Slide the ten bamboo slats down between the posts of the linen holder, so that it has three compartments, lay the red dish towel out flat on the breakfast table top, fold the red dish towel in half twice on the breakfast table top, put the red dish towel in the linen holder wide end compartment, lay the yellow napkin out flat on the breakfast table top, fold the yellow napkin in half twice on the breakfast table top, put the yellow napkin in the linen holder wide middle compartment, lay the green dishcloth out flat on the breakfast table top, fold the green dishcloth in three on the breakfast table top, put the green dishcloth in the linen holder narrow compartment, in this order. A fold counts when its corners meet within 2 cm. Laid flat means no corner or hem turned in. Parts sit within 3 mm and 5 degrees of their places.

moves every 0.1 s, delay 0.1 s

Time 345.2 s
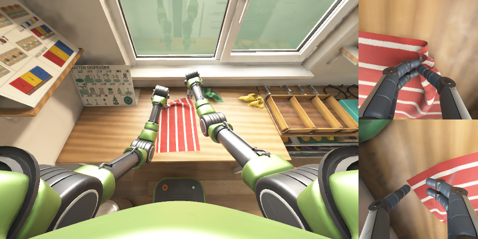C558 R519675419500600498489498401032t500475646i512524647m488524647e537618317 L471684392500600497490503599000t500505645i512495647m488495647e454640293 E500558

L503505491
hold
hold
hold
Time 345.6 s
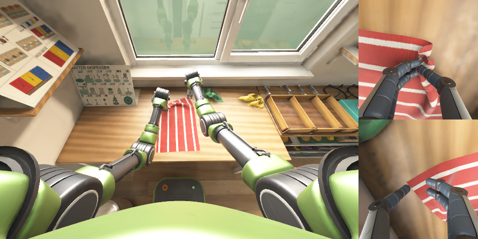C558 R519675419500600498489498401032t500475646i512524647m488524647e537618318 L472685390500600497490503599000t500505645i512495647m488495647e454642290 E500558

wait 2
Lt500474484i500522488m500519489
Lt500491493i500506495m500505496
Lt500512499i500488499m500487499
Lt500519500i500482499m500483500
Lt500522501i500480500m500480501
Lt500512501i500489501m500489501
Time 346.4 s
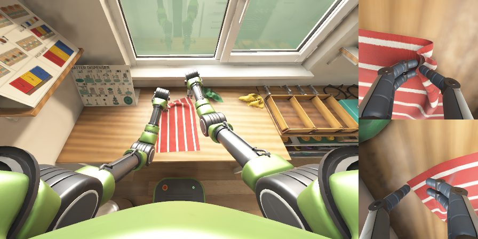C558 R519675419500600498489498401032t500475646i512524647m488524647e537618318 L472685390500600497490503599011t500514644i512486646m488486645e454642290 E500558

hold
Lt500501501
Li500501500
Lt500500501m500501500
L500497500
L499494501
L498489503
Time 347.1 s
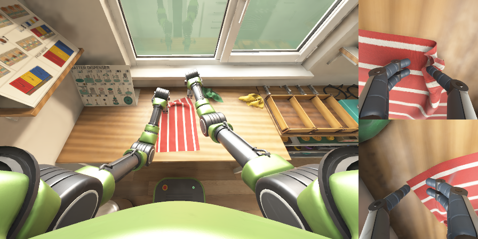C558 R519675419500600498489498401032t500475646i512524647m488524647e537618318 L472685390500600497490503599032t500525646i512476647m488476646e454642290 E500558

L497485505
L496482506t500499499
L495482506
L495485505
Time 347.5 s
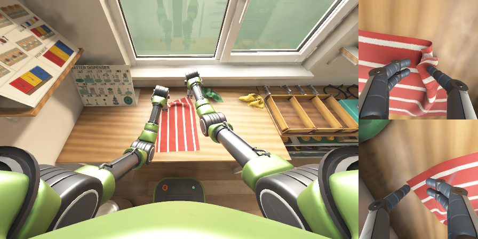C558 R519675419500600498489498401032t500475646i512524647m488524647e537618318 L471681391500600497490503599032t500526646i512476647m488476646e454641292 E500558

L497490503
hold
hold
hold
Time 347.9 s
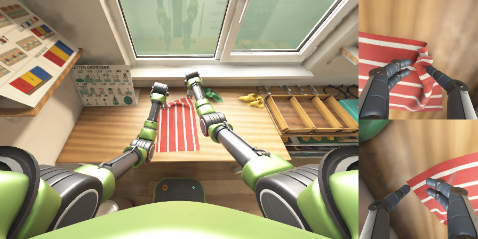C558 R519675419500600498489498401032t500475646i512524647m488524647e537618317 L470678393500600497490503599031t500525645i512476647m488477646e454640294 E500558

hold
L499499498t500509500i500491500m500491500
L499499496499500500500t500518500i500483500m500482500
L498498493498500500500t500524500i500476500m500476500
L497497491t500526500i500474500m500473500
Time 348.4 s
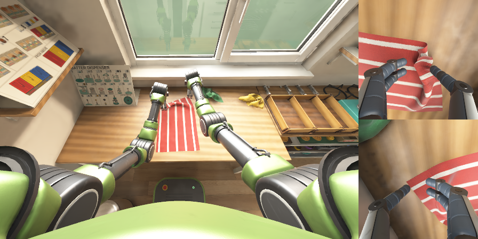C558 R519675419500600498489498401032t500475646i512524647m488524647e537618317 L469678393500600497490503599055t500537645i512465647m488465647e454640294 E500558

L496496488497500499500t500527500i500474500m500473500
L495495487496500499500t500526500i500477500m500477500
L495494486495500499500t500517500m500486500
L494495485495500500500i500490499m500490499
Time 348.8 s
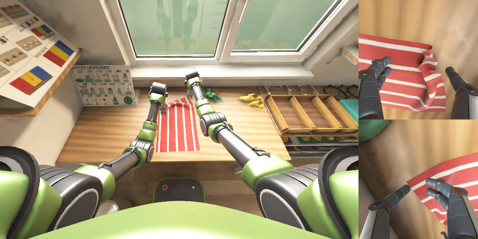C558 R519675419500600498489498401032t500475646i512524647m488524647e537618318 L468677389501600493490507599121t500571646i512433647m488433647e453640293 E500558

L494495485495500500500
L494496486496500500500
L495500487496500500500i500499500
L496504489497500500500
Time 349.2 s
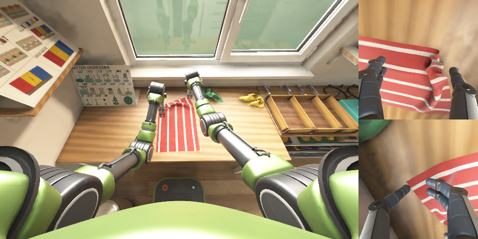C558 R519675419500600498489498401032t500475646i512524647m488524647e537618317 L466675385501599488490512599126t500575646i512426646m488426646e452641292 E500558

L498508492
L499509495
L500508497
L500507498
